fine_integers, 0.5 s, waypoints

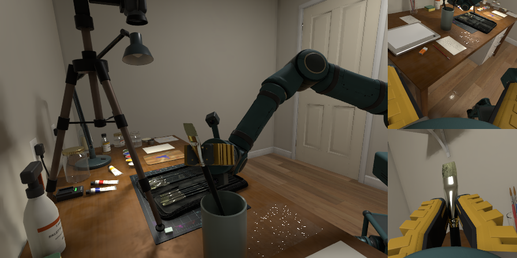R 529 -700 271, 93 -8 37, -4 -99 -11, 9. L 521 83 328, -12 -95 -30, -99 12 2, 87. Camera 825 -604 383, -92 -33 -21, -33 94 -6
52926,-70003,27121,-17437,1840,-25718,850,52134,8302,32776,13373,-14847,9617,8696

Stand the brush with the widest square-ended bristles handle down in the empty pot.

52253,-69780,23979,-17295,1882,-25789,281,52130,8315,32782,13373,-14847,9618,8702
